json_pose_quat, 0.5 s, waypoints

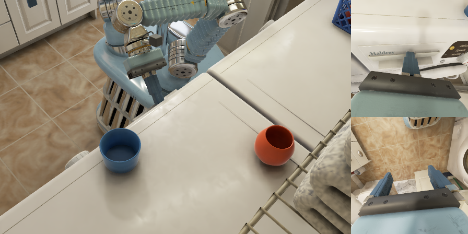R 424 -203 905, 0 0 -100, 0 100 0, 94. L 407 417 929, 21 79 -57, 97 -26 0, 0. Camera 839 819 1645, -47 -37 -80, -70 71 9
{"right": {"position": [0.424, -0.203, 0.905], "rotation": [0.000, 0.000, -1.000, 0.000], "gripper": 0.094}, "left": {"position": [0.407, 0.417, 0.929], "rotation": [0.281, -0.704, -0.539, -0.368], "gripper": 0.000}}

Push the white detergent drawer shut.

{"right": {"rotation": [0.001, 0.000, -1.000, 0.000]}, "left": {"position": [0.406, 0.403, 0.947]}}
